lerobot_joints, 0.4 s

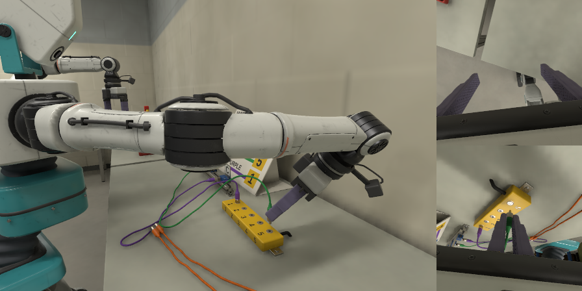R joints 92 81 -98 54 -52 104 63, 368 -535 80, -4 62 -78, -100 -5 0, 12. L joints -41 133 57 102 121 -90 45, 428 258 218, 0 0 -100, 0 -100 0, 128. Torso joints 332. Base. Camera -101 -761 363, 75 62 -23, 63 -77 -2
{"right_j1.pos": 91.6, "right_j2.pos": 80.8, "right_j3.pos": -97.5, "right_j4.pos": 54.3, "right_j5.pos": -52.4, "right_j6.pos": 104.2, "right_j7.pos": 63.4, "right_grip.pos": 9, "left_j1.pos": -40.8, "left_j2.pos": 132.5, "left_j3.pos": 56.6, "left_j4.pos": 102.2, "left_j5.pos": 121.5, "left_j6.pos": -89.7, "left_j7.pos": 45.1, "left_grip.pos": 100, "t1.pos": 332.3, "forward.pos": 0.0, "left.pos": 0.0, "turn_left.pos": 0.0}

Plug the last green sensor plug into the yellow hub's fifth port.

{"right_j1.pos": 89.7, "right_j2.pos": 80.3, "right_j3.pos": -98.1, "right_j4.pos": 52.9, "right_j5.pos": -50.5, "right_j6.pos": 103.3, "right_j7.pos": 62.3, "right_grip.pos": 0, "left_j1.pos": -40.8, "left_j2.pos": 132.6, "left_j3.pos": 56.6, "left_j4.pos": 102.2, "left_j5.pos": 121.5, "left_j6.pos": -89.7, "left_j7.pos": 45.1, "left_grip.pos": 100, "t1.pos": 332.3, "forward.pos": -0.1, "left.pos": 0.0, "turn_left.pos": 0.0}
